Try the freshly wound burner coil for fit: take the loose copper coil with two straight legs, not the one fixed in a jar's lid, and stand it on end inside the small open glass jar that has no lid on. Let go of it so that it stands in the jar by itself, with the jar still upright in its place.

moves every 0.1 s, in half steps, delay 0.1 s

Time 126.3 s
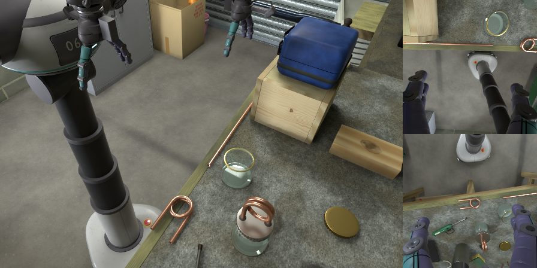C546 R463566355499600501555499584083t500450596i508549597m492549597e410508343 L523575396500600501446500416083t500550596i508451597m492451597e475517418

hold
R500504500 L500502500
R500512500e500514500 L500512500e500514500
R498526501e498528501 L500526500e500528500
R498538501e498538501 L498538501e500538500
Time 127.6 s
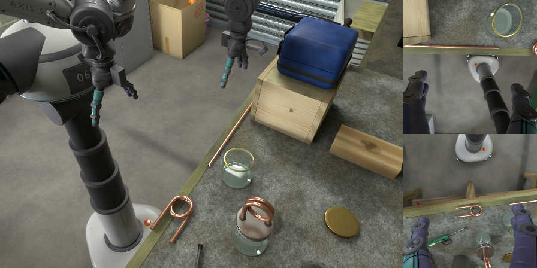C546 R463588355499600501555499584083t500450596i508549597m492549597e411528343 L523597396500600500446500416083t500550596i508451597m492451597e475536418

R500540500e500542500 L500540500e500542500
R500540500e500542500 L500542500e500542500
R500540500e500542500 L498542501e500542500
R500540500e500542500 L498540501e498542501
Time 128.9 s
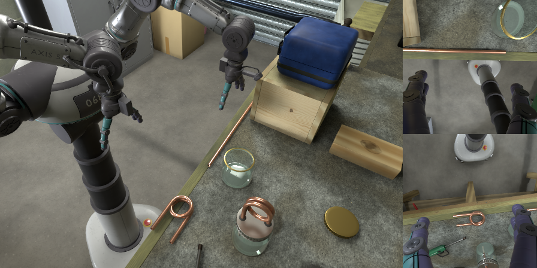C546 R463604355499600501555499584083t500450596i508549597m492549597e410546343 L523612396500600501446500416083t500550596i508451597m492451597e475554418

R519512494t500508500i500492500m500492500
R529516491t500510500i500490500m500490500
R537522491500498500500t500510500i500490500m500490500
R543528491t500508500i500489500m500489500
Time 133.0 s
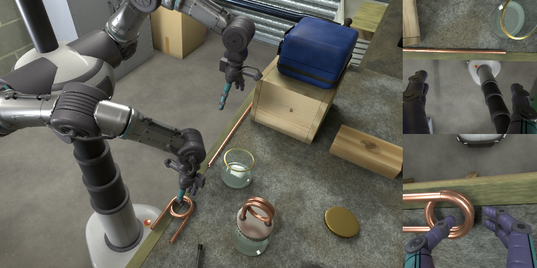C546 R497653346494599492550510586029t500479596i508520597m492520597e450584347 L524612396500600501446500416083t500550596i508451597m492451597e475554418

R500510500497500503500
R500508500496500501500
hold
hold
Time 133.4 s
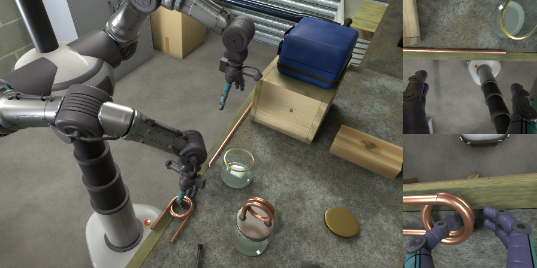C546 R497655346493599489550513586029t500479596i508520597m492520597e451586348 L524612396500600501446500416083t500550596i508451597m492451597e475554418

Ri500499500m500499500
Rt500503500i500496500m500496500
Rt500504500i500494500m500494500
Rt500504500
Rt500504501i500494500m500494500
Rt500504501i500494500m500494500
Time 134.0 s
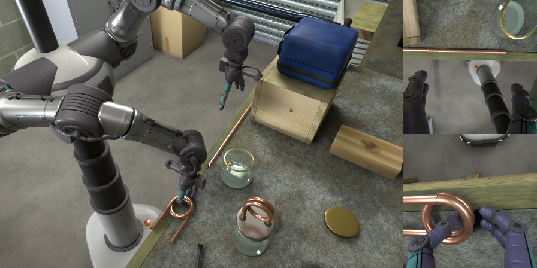C546 R497655346493599489550513586021t500482596i508515597m492515597e451586348 L524612396500600501446500416083t500550596i508451597m492451597e475554418

Rt500505500i500494500m500494500
Rt500506500i500494500m500494500
Rt500506500i500494500m500494500
Rt500506500i500494500m500494500
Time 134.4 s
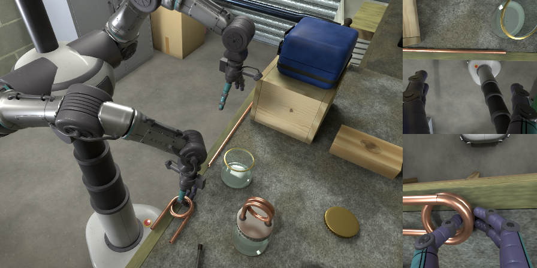C546 R497655346493599489550513586010t500488596i508509597m492509597e451586348 L524612396500600501446500416083t500550596i508451597m492451597e475554418

Rt500506500i500494500m500494500
Rt500509496i500494497m500493497
Rt500520487i500485491m500484490
Rt500528476i500478483m500476482
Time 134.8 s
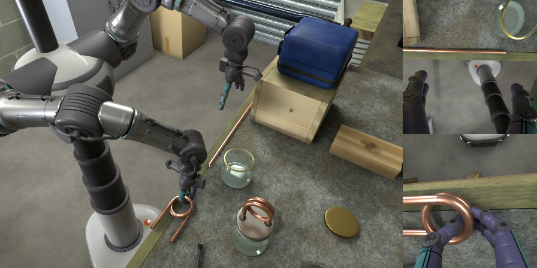C546 R497655346493599489550513586002t500491597i508505598m492506598e451586348 L524612396500600500446500416083t500550596i508451597m492451597e475554418

Ri500477483
Rt500526478i500475482m500475482
hold
Rt500526479
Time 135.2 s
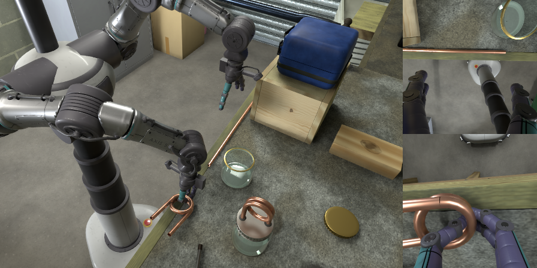C546 R497655346493599489550513586000t500494595i508504597m492505597e451586348 L524612396500600501446500416083t500550596i508451597m492451597e475554418

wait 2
R498496501
R498494501
R500490500
R501484502
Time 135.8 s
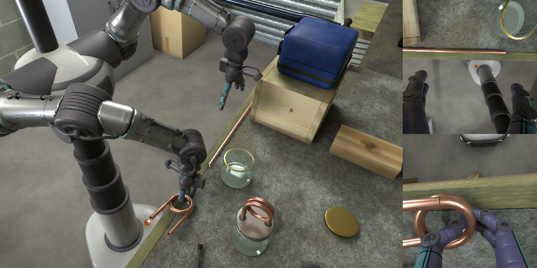C546 R497654346493599489550513586000t500494595i508504597m492505597e451585348 L524612396500600501446500416083t500550596i508451597m492451597e475554418

R500478500502500499500
R500472500507502496500
R502468499510502491500
R502466501512502486500
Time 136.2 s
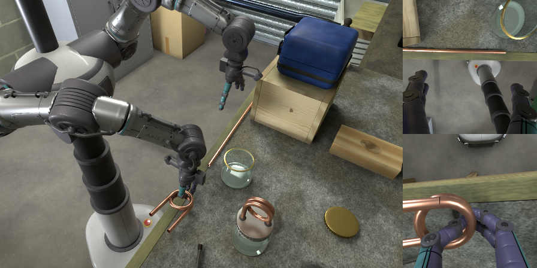C546 R497649346495600493551509586000t500494595i508504597m492505597e449582347 L524612396500600501446500416083t500550596i508451597m492451597e475554418

R503464503516504485500
R505462503518504484500
R509460503518504482500
R510458505519504480500
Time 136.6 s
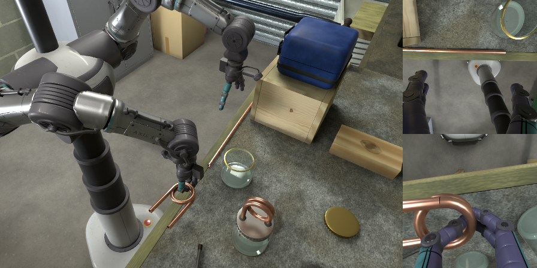C546 R498641347507600505553492584000t500494595i508504597m492505597e445576342 L524612396500600501446500416083t500550596i508451597m492451597e475554418

R513458509521504479500
R516458510521504479500
R518458511523504479500t500526480m500474481
R520458511522504477500
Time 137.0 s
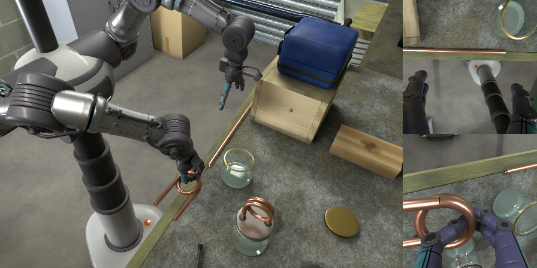C546 R502632349523595519553471580000t500494595i508504597m492505597e440572337 L524612396500600501446500416083t500550596i508451597m492451597e475554418

R522458512522506477500
R523458514524506476500
R524460516526504475500
R526464517524504476500
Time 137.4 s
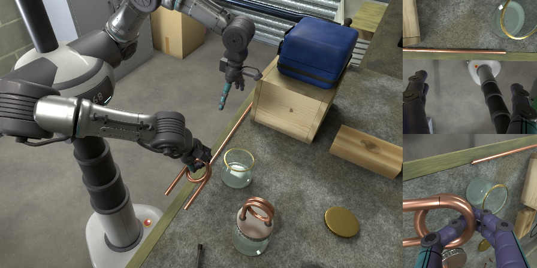C546 R507623352540585535548448571000t500494595i508504597m492504597e437571332 L524612396500600500446500416083t500550596i508451597m492451597e475554418

R529466519524506476500
R529468521524506476500
R529472521524504476500
R531476520524504476500
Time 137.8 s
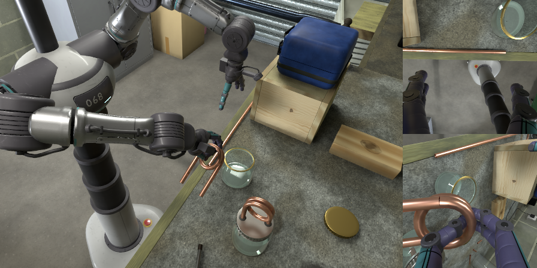C546 R514615356556569547540428558000t500494595i508504597m492504597e436573329 L524612396500600501446500416083t500550596i508451597m492451597e475554418

R531478520524504476500
R529482521524506476500
R528486523522506477500
R525488522523504479500
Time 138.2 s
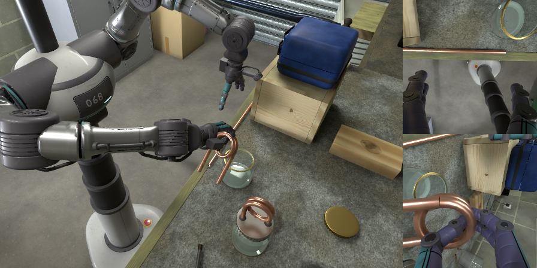C546 R520611360567551554529415544000t500494595i508504597m492504597e437580326 L524612396500600501446500416083t500550596i508451597m492451597e475554418

R525490520521504479500
R522494516519504480500
R520496517520504482500
R520498517518504482500
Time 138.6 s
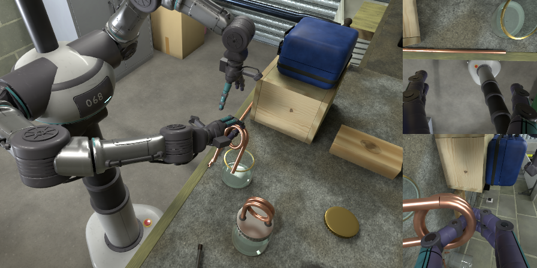C546 R526609365576528559514405527000t500494595i508504597m492504597e440589325 L524612396500600501446500416083t500550596i508451597m492451597e475554418

R517500516516502483500
R515500514514502485500
R512500511513502488500
R509502510511502488500
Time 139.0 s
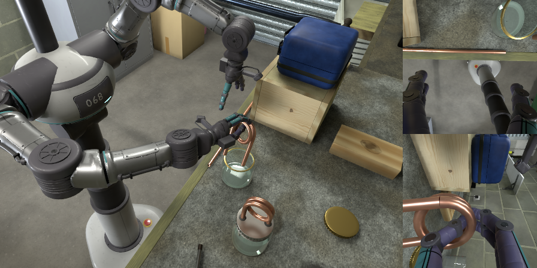C546 R529608367579513560504401516000t500494595i508504597m492504597e442600326 L524612396500600501446500416083t500550596i508451597m492451597e475554418

R509502508510502491500
R506502507508502493500t500525481m500474480
R504500505505502494500
hold
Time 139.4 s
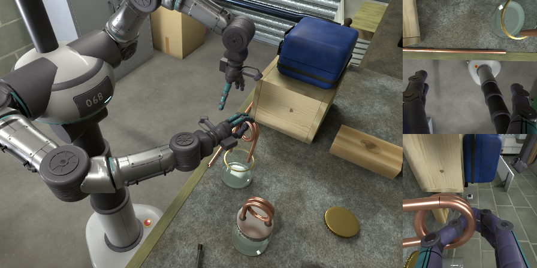C546 R532609369581503559497400508000t500494595i508504597m492504597e443607329 L524612396500600501446500416083t500550596i508451597m492451597e475554418

R501500502502500499500
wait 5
R498498501
hold
hold
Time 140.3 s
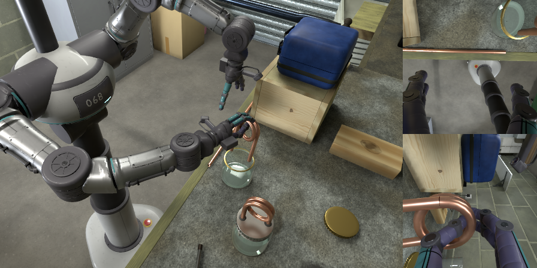C546 R532609370581501559496400507000t500494595i508504597m492504597e444608329 L524612396500600501446500416083t500550596i508451597m492451597e475554418

R500498500
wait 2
R498502501
R500506500
R500508500
R500510500
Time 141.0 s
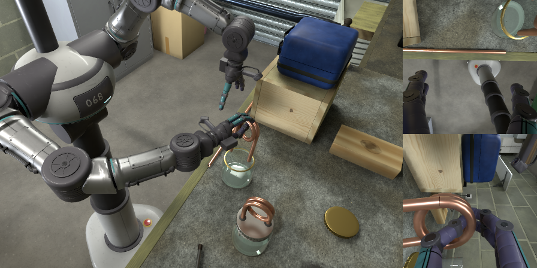C546 R532609369581501559496400507000t500494595i508504597m492504597e444608329 L524612396500600501446500416083t500550596i508451597m492451597e475554418

R500512500
R499512502t500525482i500475481m500474479
R499510502
R500510500
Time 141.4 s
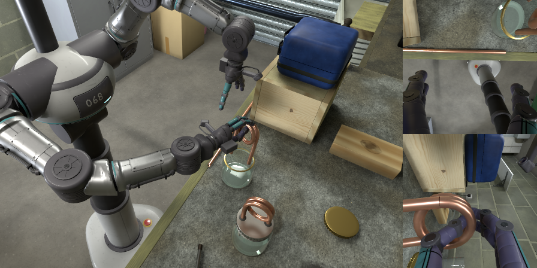C546 R532612370581501559496400507000t500494595i508504597m492504597e444610330 L524612396500600501446500416083t500550596i508451597m492451597e475554418

R500510500
R498510501
R498510501
R500510500
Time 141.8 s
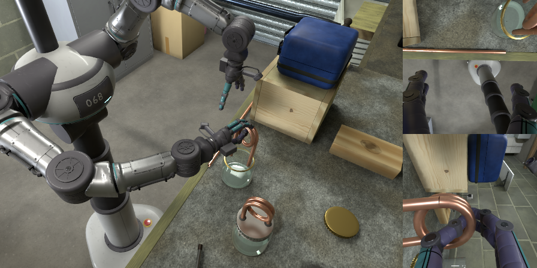C546 R532614370581501559496400507000t500494595i508504597m492504597e443612330 L524612396500600501446500416083t500550596i508451597m492451597e475554418

R500510500
R500510500
R500512500
R498512499
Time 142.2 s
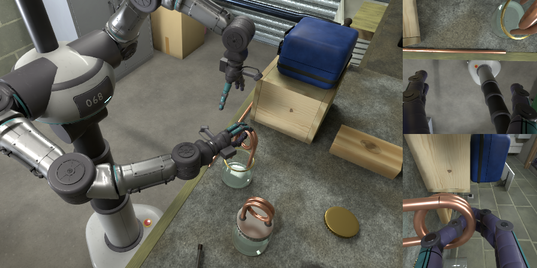C546 R532617369581501559496400507000t500494595i508504597m492504597e443614331 L524612396500600501446500416083t500550596i508451597m492451597e475554418

R498510499
R500510500
R500510500
R500510500
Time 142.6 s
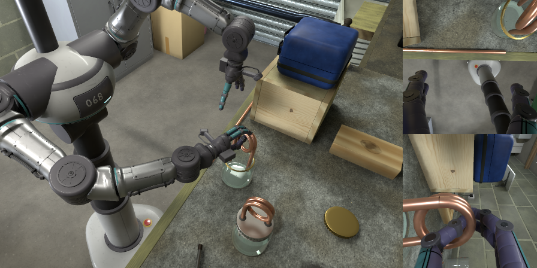C546 R532620369581501559496400507000t500494595i508504597m492504597e443616331 L524612396500600501446500416083t500550596i508451597m492451597e475554418

R500510500
R500510500
R498510501
R498510501
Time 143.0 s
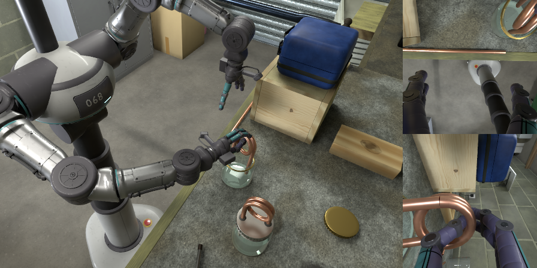C546 R532622369581501559496400507000t500494595i508504597m492504597e443618332 L523612396500600501446500416083t500550596i508451597m492451597e475554418

R500510500m500473478
R498510501
R498510501
R500510500
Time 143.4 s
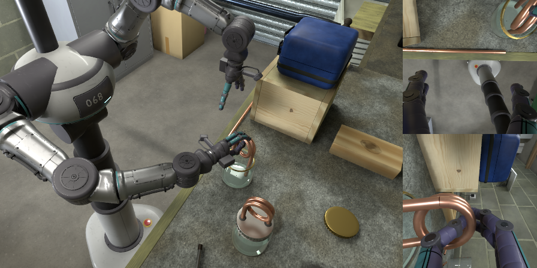C546 R532624369581501559496400508000t500494595i508504597m492504597e443620333 L524612396500600501446500416083t500550596i508451597m492451597e475554418

R501510502
R499510502
R500510500
R500510500
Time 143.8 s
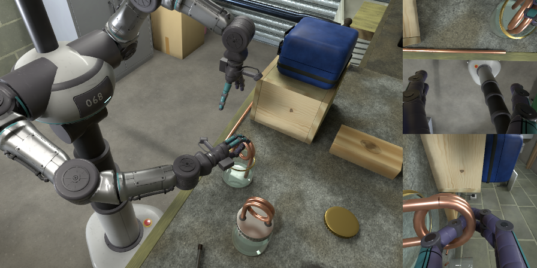C546 R532627369581501559496400507000t500494595i508504597m492504597e443621333 L524612396500600501446500416083t500550596i508451597m492451597e475554418

R500506500
R500504500
R500504500
R498504501
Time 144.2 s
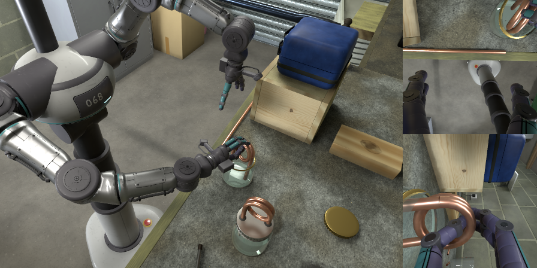C546 R532628369581501559496400507000t500494595i508504597m492504597e443622334 L523612396500600501446500416083t500550596i508451597m492451597e475554418

hold
hold
R501502502
hold
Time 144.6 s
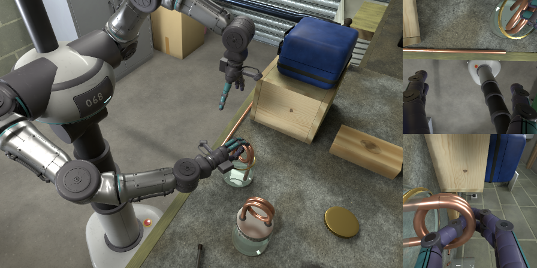C546 R532629369581501559496400507000t500494595i508504597m492504597e442623334 L524612396500600501446500416083t500550596i508451597m492451597e475554418

R500498500
R498498501t500524483m500473477
hold
hold
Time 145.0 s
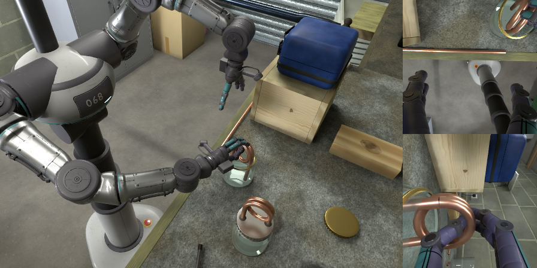C546 R532629369581501559496400507000t500494595i508504597m492504597e442623334 L524612396500600501446500416083t500550596i508451597m492451597e475554418

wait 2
Rt500522486i500478484m500476481
Rt500510496i500490495m500489494
Rt500499500i500501500m500501500
hold
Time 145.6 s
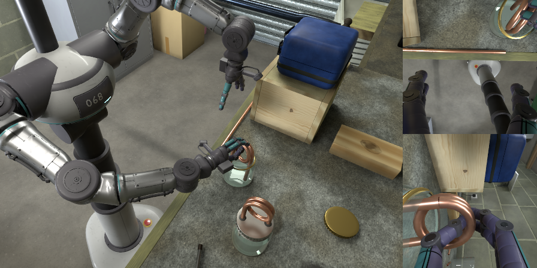C546 R532629369581501559496400507000t500493596i508504597m492504597e442623334 L524612396500600501446500416083t500550596i508451597m492451597e475554418

Rt500499500i500501500m500501500
Rt500499500
hold
R501498502t500497499i500503499m500503499
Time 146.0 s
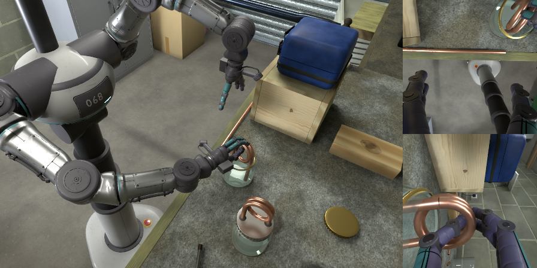C546 R532629369581501559496400507003t500492596i508506597m492506597e442623334 L524612396500600501446500416083t500550596i508451597m492451597e475554418

R500496500t500499499i500501499m500501499
R500496500t500496500i500503500m500503500
R500496500i500503500m500503500
R500496500t500493500i500507500m500506500
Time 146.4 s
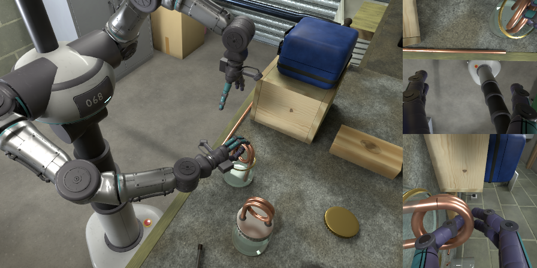C546 R532629369581501559496400507008t500488595i508508596m492508597e442622334 L524612396500600501446500416083t500550596i508451597m492451597e475554418

R499496502t500496500i500503500m500503500
R499496502t500493500i500505500m500505500
R500496500t500494500
R500494500t500491500i500507500m500507500
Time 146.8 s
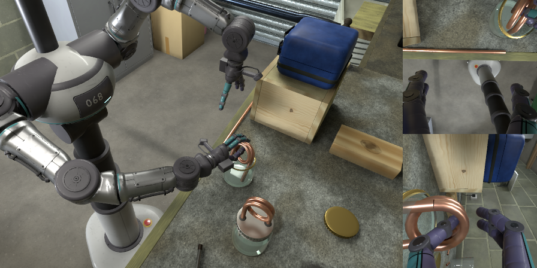C546 R532628369581501559496400507020t500482596i508513596m492513597e443622334 L523612396500600501446500416083t500550596i508451597m492451597e475554418

Rt500496500i500504500m500504500
R500496500t500497500i500506500m500506500
R500494500t500500501
Rt500497500i500507500m500507500
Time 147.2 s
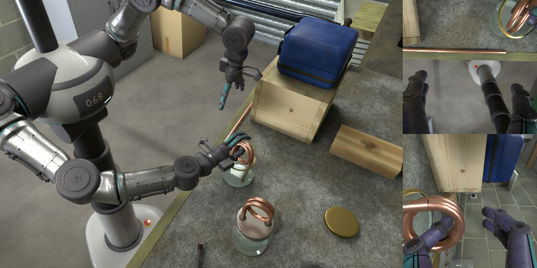C546 R532627369581501559496400507031t500476596i508519596m492519597e443621334 L524612396500600501446500416083t500550596i508451597m492451597e475554418

R498496501t500500501i500503500m500503500
R498496501t500497500i500505500m500505500
R500494500t500499500i500502500m500502500
R500494500t500496500i500505500m500505500
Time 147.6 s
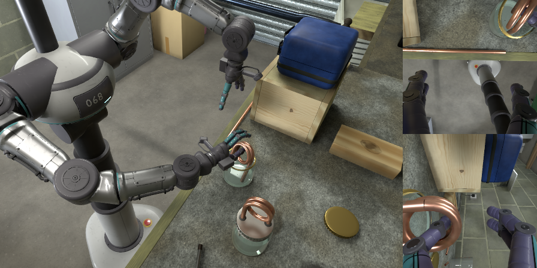C546 R532626369581501559496400507038t500474596i508523596m492523597e443621333 L524612396500600501446500416083t500550596i508451597m492451597e475554418

R500494500t500499500i500502500m500502500
R500494500t500496500i500505500m500505500
R500494500t500499500i500502500m500502500
Rt500496500i500505500m500505500
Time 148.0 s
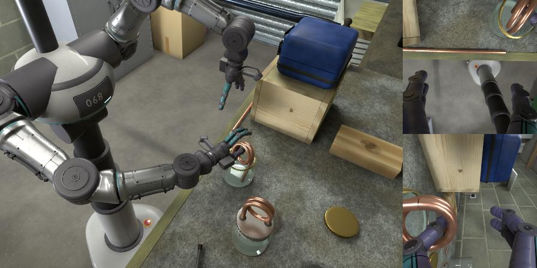C546 R532625369581501559496400507046t500470596i508528597m492528597e443620333 L524612396500600501446500416083t500550596i508451597m492451597e475554418

R500496500t500498500i500502500m500502500
R498494501t500495499i500504500m500504500
R498494501t500499500i500501500m500501500
Rt500497500i500504500m500504500
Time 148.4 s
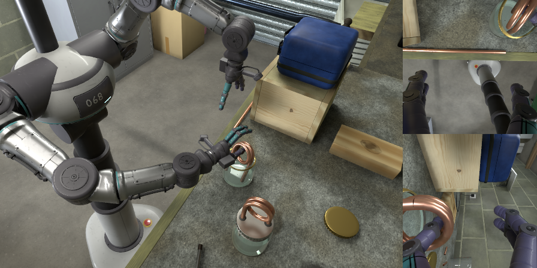C546 R532624369581501559496400507054t500466596i508531597m492531597e443619333 L524612396500600501446500416083t500550596i508451597m492451597e475554418

R500498500t500495500i500507500m500507500
Rt500493500i500509500m500509500
Rt500495500
hold
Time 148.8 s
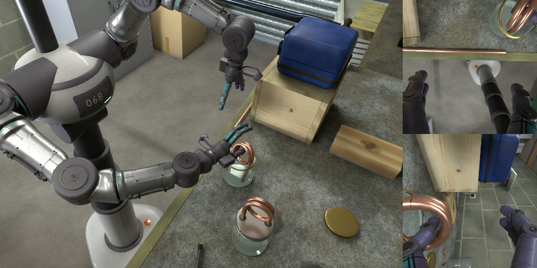C546 R532624369581501559496400507066t500460596i508538597m492538597e443619332 L524612396500600501446500416083t500550596i508451597m492451597e475554418

Ri500501500m500501500
hold
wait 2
R496498499
R491498497
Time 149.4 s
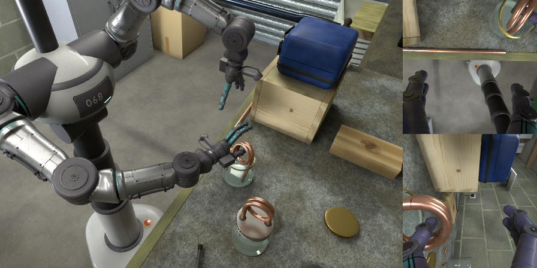C546 R532624369581501559496400507070t500459596i508540597m492540597e443619332 L524612396500600501446500416083t500550596i508451597m492451597e475554418

R484496490
R481496485
R476494484
R471492481
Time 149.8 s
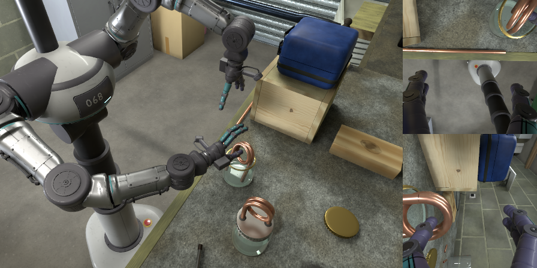C546 R528623367581501559496400507070t500459596i508540597m492540597e440619329 L524612396500600501446500416083t500550596i508451597m492451597e475554418

R467490481
R466488477
R466484477
R466482477
